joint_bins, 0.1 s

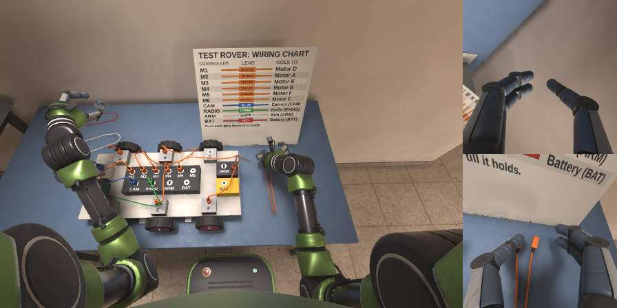R joints -2 -10 108 31 -65 58, 562 -179 873, 75 -16 -64, 8 -94 32, 50, tips 0 -34 145, 12 33 147, -12 33 146. L joints 30 0 122 9 -30 -143, 609 429 1121, 90 -7 -43, 33 75 58, 21, tips 0 20 145, 12 -18 147, -12 -19 146. Torso joints 658. Base. Head -1 60. Camera 99 -1 1647, 50 -1 -87, -3 -100 0

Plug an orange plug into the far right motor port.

129 127 124 129 131 125 59 128 131 128 128 126 128 128 125 128 128 128 128 128 128 128 43 128 128 128 128 128 128 128 128 128 128 128 128 128 128 128
